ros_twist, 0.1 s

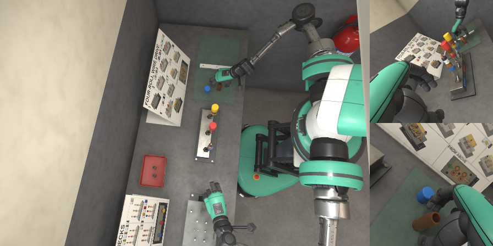R 437 -265 51, 1 0 -100, 100 0 1, 48, tips 15 15 124, 24 78 125, 7 79 125, -10 40 66, -21 39 59. L 419 304 209, 15 -38 -91, -31 86 -41, 40, tips 15 -19 124, 24 -74 126, 6 -74 125, -10 -40 66, -22 -39 60. Base. Camera 493 336 1281, 8 -28 -96, -99 -13 -5

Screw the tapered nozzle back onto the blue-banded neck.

right_twist: {linear: {x: 0.000, y: 0.000, z: 0.000}, angular: {x: 0.00, y: 0.00, z: 0.00}}
right_gripper: {position: 0.049}
right_thumb: {thumb_x: 0.000, thumb_y: 0.000, thumb_z: 0.000}
right_index: {index_x: 0.000, index_y: 0.000, index_z: 0.000}
right_middle: {middle_x: 0.000, middle_y: 0.000, middle_z: 0.000}
right_ring: {ring_x: 0.000, ring_y: 0.000, ring_z: 0.000}
right_little: {little_x: 0.000, little_y: 0.000, little_z: 0.000}
left_twist: {linear: {x: 0.000, y: 0.000, z: 0.000}, angular: {x: 0.00, y: 0.00, z: 0.00}}
left_gripper: {position: 0.040}
left_thumb: {thumb_x: 0.000, thumb_y: 0.000, thumb_z: 0.000}
left_index: {index_x: 0.000, index_y: 0.000, index_z: 0.000}
left_middle: {middle_x: 0.000, middle_y: 0.000, middle_z: 0.000}
left_ring: {ring_x: 0.000, ring_y: 0.000, ring_z: 0.000}
left_little: {little_x: 0.000, little_y: 0.000, little_z: 0.000}
cmd_vel: {linear: {x: 0.000, y: 0.000}, angular: {z: 0.00}}
